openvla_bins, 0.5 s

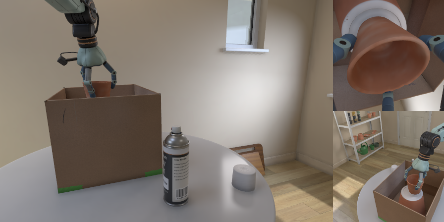R -249 -85 732, 3 85 52, 6 -52 85, 87, tips 0 -55 147, 44 25 146, -42 23 147. Camera 337, 0 -98 -21

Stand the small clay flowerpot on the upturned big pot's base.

139 143 139 128 128 128 129 128 128 128 128 128 128 128 128 128
